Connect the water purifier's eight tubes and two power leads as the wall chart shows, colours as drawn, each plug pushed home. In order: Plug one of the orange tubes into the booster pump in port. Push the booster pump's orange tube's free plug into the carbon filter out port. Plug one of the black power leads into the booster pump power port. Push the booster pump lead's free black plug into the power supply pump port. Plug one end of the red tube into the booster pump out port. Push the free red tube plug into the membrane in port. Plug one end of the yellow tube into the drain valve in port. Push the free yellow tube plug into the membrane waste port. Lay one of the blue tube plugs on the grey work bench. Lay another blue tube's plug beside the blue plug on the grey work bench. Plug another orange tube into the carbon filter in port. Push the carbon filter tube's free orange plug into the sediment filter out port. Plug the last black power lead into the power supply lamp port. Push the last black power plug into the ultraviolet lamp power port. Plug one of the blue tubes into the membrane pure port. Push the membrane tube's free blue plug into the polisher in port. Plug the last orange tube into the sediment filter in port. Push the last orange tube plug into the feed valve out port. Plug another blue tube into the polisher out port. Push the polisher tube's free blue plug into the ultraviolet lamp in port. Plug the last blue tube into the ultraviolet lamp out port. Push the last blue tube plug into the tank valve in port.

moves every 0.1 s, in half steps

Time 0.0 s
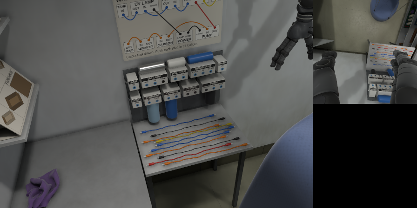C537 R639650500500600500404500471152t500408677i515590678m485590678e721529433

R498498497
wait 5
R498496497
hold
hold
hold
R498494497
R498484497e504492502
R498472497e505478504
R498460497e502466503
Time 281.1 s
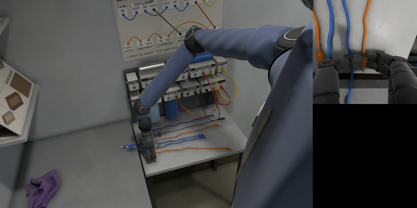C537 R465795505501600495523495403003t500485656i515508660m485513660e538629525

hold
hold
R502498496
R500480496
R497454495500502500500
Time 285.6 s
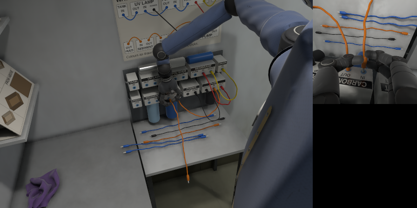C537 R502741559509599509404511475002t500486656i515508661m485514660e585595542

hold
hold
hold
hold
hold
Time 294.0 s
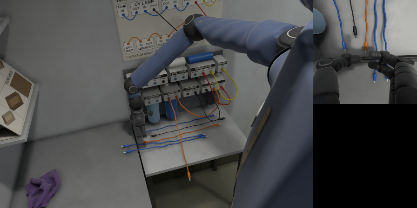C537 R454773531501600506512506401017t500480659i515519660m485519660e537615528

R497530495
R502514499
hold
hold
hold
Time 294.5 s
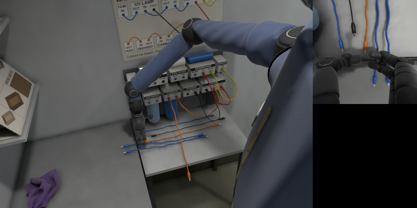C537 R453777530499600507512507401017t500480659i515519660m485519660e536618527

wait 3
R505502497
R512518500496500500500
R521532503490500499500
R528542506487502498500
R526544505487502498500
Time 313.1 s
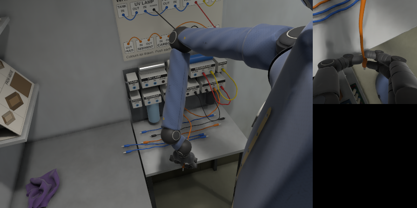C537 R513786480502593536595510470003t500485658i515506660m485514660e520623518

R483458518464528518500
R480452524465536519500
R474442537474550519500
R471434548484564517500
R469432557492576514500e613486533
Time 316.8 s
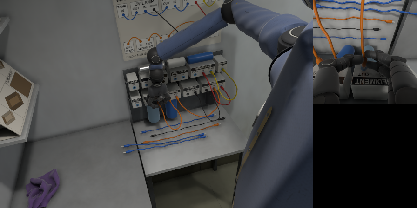C537 R483742558495598521402500480002t500486657i515507661m485513660e581603541

R500498504
R500498504
R501498509
R500498512
R499498510
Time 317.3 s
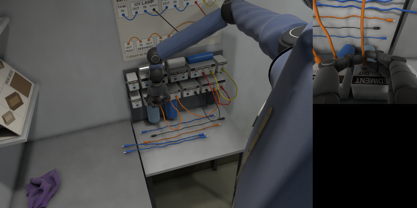C537 R482742560495598521402500479002t500486657i515507661m485514660e581603541

R498496513
R496496517
R496496519
R501496497
hold
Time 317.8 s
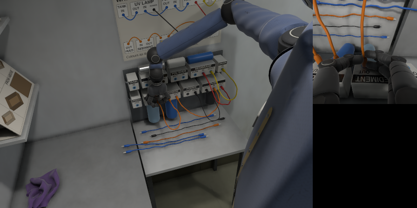C537 R482742561495598521402500480002t500486657i515507662m485514660e581604541

hold
hold
hold
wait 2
R501496497
hold
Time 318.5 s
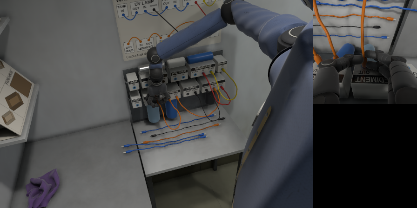C537 R482742561495598520402500479002t500486657i515507662m485514660e581604541

hold
hold
R501496497
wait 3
Rt500513493i500485491m500487494
Rt500510495i500490493m500490495
Rt500502498i500501496m500498498
Rt500495501i500510499m500504500
Rt500494501i500510497m500506500
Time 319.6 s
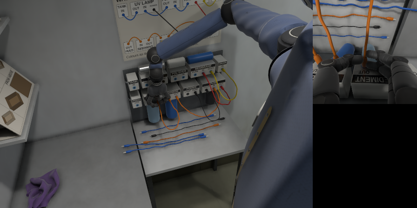C537 R482742561495598521402500480004t500485657i515511662m485514660e581604541

Rt500494502i500509498m500506501
Ri500505499m500503500
Ri500502500
Rt500501500
R504480488t500501500i500499500
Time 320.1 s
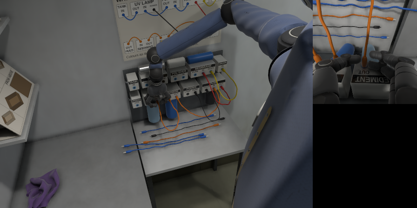C537 R482742561495598520402500479018t500479659i515520660m485519660e581604541

R507460474
R518462449498488497500
R529478425496470493500
R518490418494454490500
R493496424493442488500e473496498
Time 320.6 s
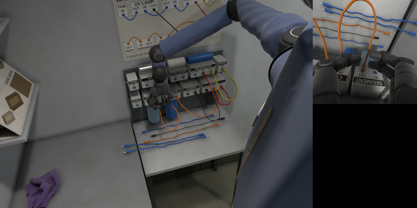C537 R487736547495598517408503460017t500480659i515519660m485519660e586601541

R457502447492436486500e439498496
R433504476493438488500e420498493
R430518489491438489500
R442534494490436492500
R460550492491436494500
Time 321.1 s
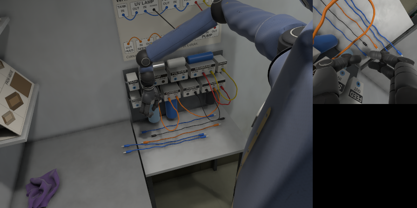C537 R472741539499600507448505415017t500480659i515519660m485519660e567601539

R471556492491438496500
R479566492491438496500e440526483
R481572493492438498500e436528481
R483578492493442500500
R488580491491448501500
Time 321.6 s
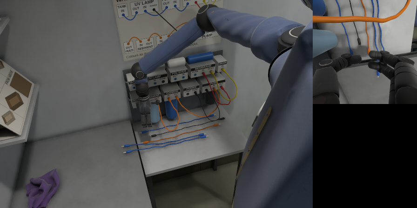C537 R465761537501600498504498400017t500480659i515519660m485519660e551609535

R490574492494462501500
R495564492497478502500
R497550492499488503500
R501536494
R502518496
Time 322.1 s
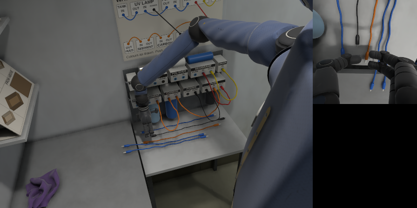C537 R463777536502600494525494403017t500480659i515519660m485519660e544618530

hold
R501496497
hold
hold
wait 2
R506500501
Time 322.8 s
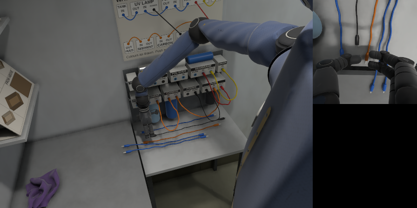C537 R463779536501600494525494403017t500480659i515519660m485519660e544619530

R516512511
R528524523
R536534532502502499500
R537536533
R529536524
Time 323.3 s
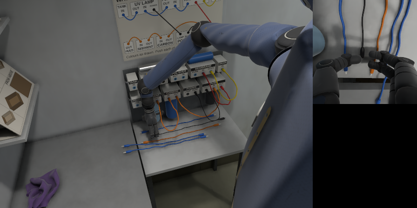C537 R471788544502600495524495403016t500480659i515519660m485519660e546623530

R523532514
R509526504
R503520498
R502510496
R501502497
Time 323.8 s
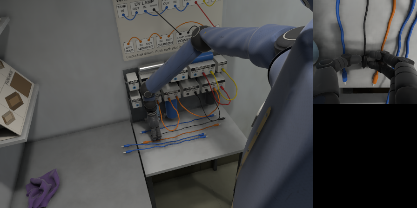C537 R473794545502600495524495403016t500480659i515519660m485519660e546628529

R501502497
Rt500505500i500495500m500495500
Rt500504500
Rm500495500
Rt500500501i500495500m500499500
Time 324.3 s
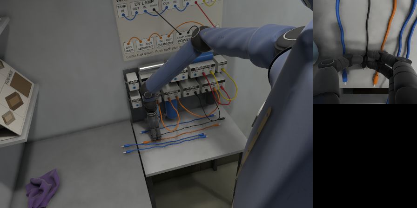C537 R473794545502600495524495403008t500484658i515514660m485515660e546629528

R502500496t500498501i500495500m500501500
R502502496
Ri500495500
Rt500501500i500499499m500498499
R501502497t500506497i500495497m500493497
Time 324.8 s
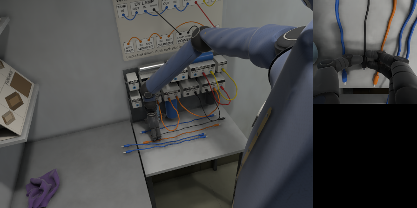C537 R473795545502600495524495403008t500483658i515510660m485516660e546629528

Rt500512494i500491494m500489495
Rt500514493i500489494m500488494
hold
R502502496
Ri500489494m500488494
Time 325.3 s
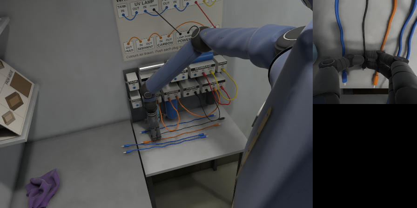C537 R473795545502600495524495403002t500487656i515509659m485514659e546629528

Rm500488495
hold
hold
hold
hold
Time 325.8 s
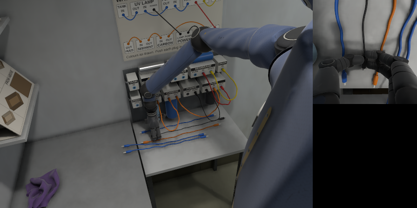C537 R473795545502600495524495403002t500487656i515509659m485514659e546629528

R499482494
R493460485
R477442463
R463434441
R459424427
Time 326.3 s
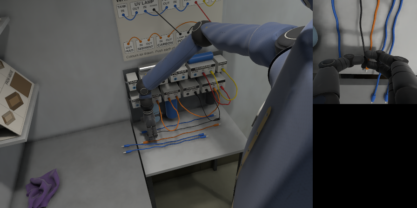C537 R467783536501600495524495403002t500487656i515509659m485514660e547623530

R463412422e482458504
R474406424
R481400424501500497500
R483398428
R482398429501502497500e489458502
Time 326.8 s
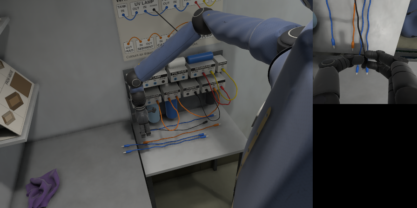C537 R460757516501600497524497403002t500487656i515509659m485514660e547610533

R485400427e484452501
R483398423501500497500e483454499
R484396425e482458497
R483390431501500497500
R481390436502500496500
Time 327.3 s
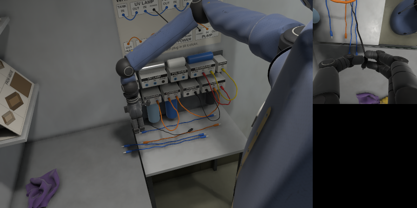C537 R456729497502600498523498403002t500487656i515509659m485514660e545596534

R477388441
R473390449502502496500
R467388455502502496500e462444484
R463386464502502496500e460438480
R461384472502504496500e461444479
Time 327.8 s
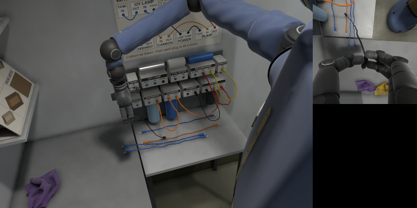C537 R447699486503600501522500402002t500487656i515509659m485514660e537582530

R462390481502508496500e467450481
R471408492502514496500e475452483
R503444520503522498500e503448493
R537482545503528498500e536450508
R565516559504538500500e551454513
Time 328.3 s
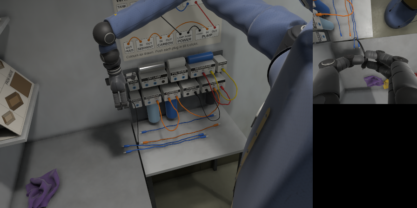C537 R446684489505600503506502400002t500487656i515509659m485514660e537567528

R575538564504548500500e559476520
R576548566506554501500e566514527
R573554568506560501500e571538531
R574554569507562500500e570546529
R577550570507560500500e570542525
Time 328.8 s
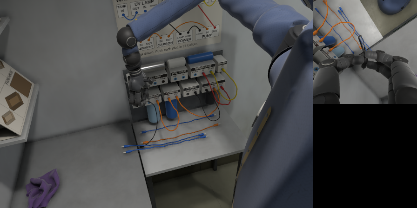C537 R469699511507600505450507414002t500487656i515509659m485514660e555569535

R581552570508558502500e579540524
R582552567508554502500e579544521
R582546564507548503500e582546518
R582544560506540501500e582544515
R585546560506532501500e580538511
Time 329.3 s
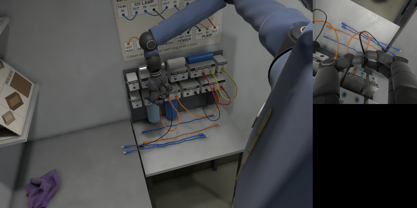C537 R491714529508599507417510446002t500487656i515509659m485514660e578581541

R587548564506526501500e582532508
R591550563506522501500e580528504
R593552562506520501500e581530501
R593550562506520501500e574526498
R596550563503518501500e573528497
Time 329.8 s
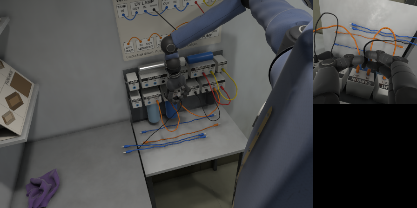C537 R516729547509599509407511465002t500487656i515509659m485514660e600588542

R587544561504516502500e570522494
R582542555504514502500
R560534555503510501500
R535526556503506501500e518522496
R512516549e502522499
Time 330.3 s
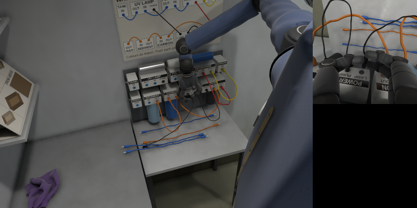C537 R532739564509599510404511475002t500487656i515509659m485514660e614593540

R500508538e491514501
R494500520e491510501
Re496506500
hold
hold
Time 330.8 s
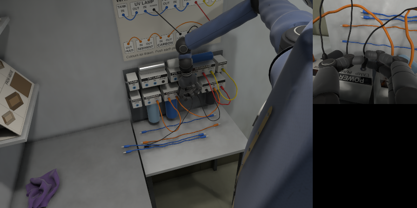C537 R532740568509599510404511475002t500487656i515509659m485514660e614595540

hold
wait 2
R502498499
R503500501500496500500
R502502503499492498500
R502504503497492499500
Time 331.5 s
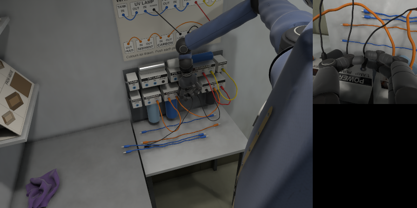C537 R532741569509599510405511472002t500487656i515509659m485514660e613595540

R501504502497492499500
R502502503
hold
R501498502
R500500504
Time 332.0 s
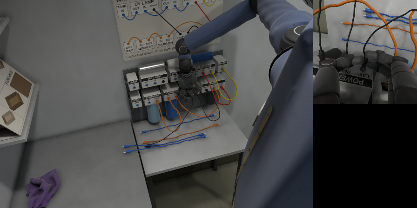C537 R532742570509599509406511468002t500487656i515509659m485514660e612596540

R500498504
R499496503
R499494503
R500494504
R500494507
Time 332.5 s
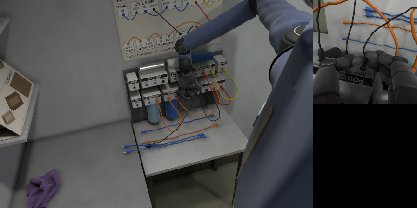C537 R532742571509599509406511468002t500487656i515509659m485514660e611596540

R499494510t500512494i500489494m500487493
R498494513
R497494514
R495494515
R497494514
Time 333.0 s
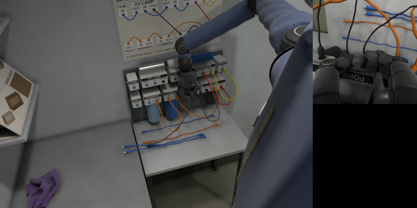C537 R531742573509599509406511468002t500487657i515509660m485515660e610596541

R501496497
hold
hold
hold
hold
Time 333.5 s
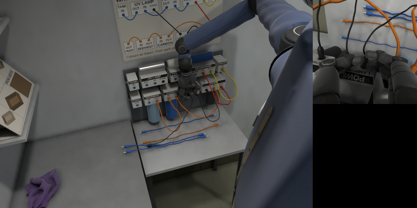C537 R531743573509599509406511468002t500487657i515509660m485514660e611596541

hold
R501496497
hold
hold
hold
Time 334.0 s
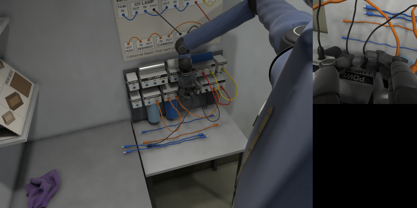C537 R531743573509599509406511468002t500487657i515509660m485514660e611596541

Rt500512493i500488493m500486493
Rt500509496i500493495m500490495
Rt500500499i500502498m500498497
Rt500494502i500509500m500504500
Rt500492502i500509499m500504499
Rt500492502i500507499m500504500
Ri500504500
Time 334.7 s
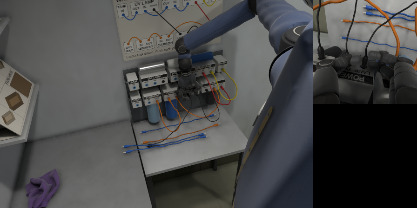C537 R531742573509599509406511468015t500480658i515518660m485518660e611596541

R502496496t500496501i500501500m500501500
R502494496
R498476489
R493456478t500501500
R472460451501490497500t500502500
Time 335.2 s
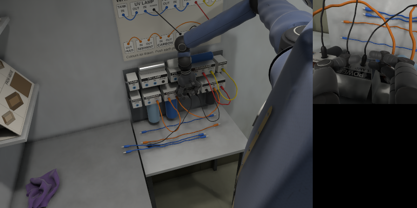C537 R531738571509599509406511468020t500477659i515519660m485519660e613595540

R450478423497480492500
R430488402494468487500t500502499e409498509
R426494396493460485500t500497499i500504500m500504500e389498508
R423496395492452484500t500494499i500506500m500506500e377498503
R425498394490448480500t500494500e369500497
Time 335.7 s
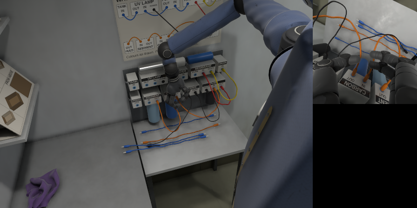C537 R513735546516598509422519440023t500476658i515522660m485522660e591594542

R426504393487446480500e354504489
R428512392485444479500
R432528391485444479500
R440546396483446480500
R450574416481450481500e364548455
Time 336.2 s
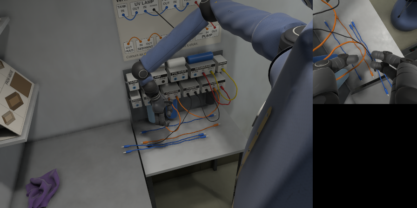C537 R496740521530595509463520409030t500473658i515525660m485525660e552598536

R457594439482454483500e374558449
R458596481484460486500e396564450
R454584521488470491500e417560453
R463568539492480495500
R476554541496488498500
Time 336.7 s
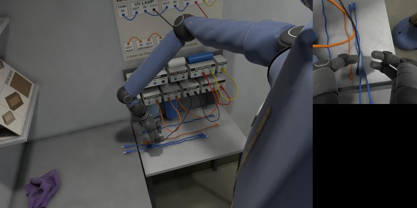C537 R482766516541591508502507400030t500473658i515525660m485525660e525613523

R492540533498494501500
R501530525
R504514514
hold
hold
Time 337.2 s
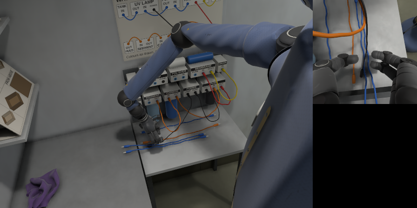C537 R481774521541591508505506400030t500473658i515525660m485525660e523618520

hold
hold
hold
hold
R508514497
R514532496
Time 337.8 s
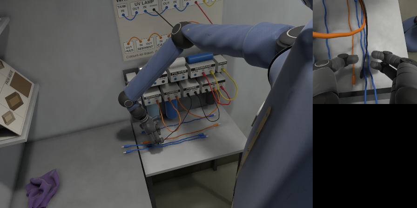C537 R482777521540591508505506400030t500473658i515525660m485525660e523619520

R517540497
R514538500
R516538499
R514534496
R510520496
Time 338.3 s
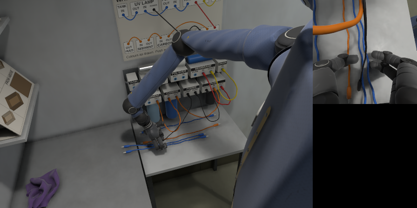C537 R486787521541591508505506400030t500473658i515525660m485525660e523627518

hold
hold
Rt500506500i500496500m500496500
Rt500507500i500495500m500495500
Rm500495500
Rt500503500i500495500m500495500
